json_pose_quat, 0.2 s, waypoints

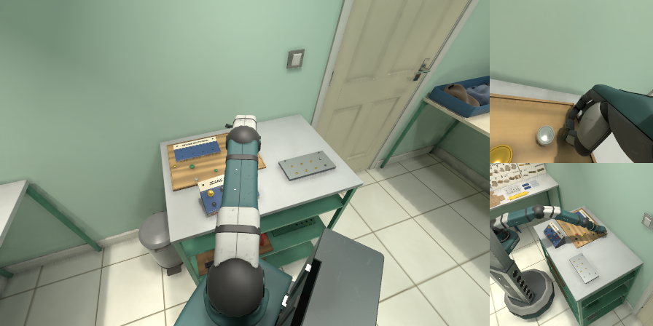R 452 -698 9, 25 -7 -96, 22 -97 13, 0, tips 18 37 106, 19 55 107, 6 44 69. Base. Head -60 46. Camera -20 103 748, 35 -60 -72, -87 -50 0
{"arm": {"position": [0.452, -0.698, 0.009], "rotation": [0.053, 0.984, 0.118, 0.123], "gripper": 0.000, "thumb": [0.018, 0.037, 0.106], "index": [0.019, 0.055, 0.107], "middle": [0.006, 0.044, 0.069]}, "base": [0.000, 0.000, 0.000], "head": [-1.049, 0.800]}

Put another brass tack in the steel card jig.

{"arm": {"position": [0.449, -0.698, 0.013], "rotation": [0.036, 0.985, 0.144, 0.090], "gripper": 0.004, "thumb": [0.018, 0.033, 0.107], "index": [0.018, 0.060, 0.107], "middle": [0.006, 0.045, 0.070]}}
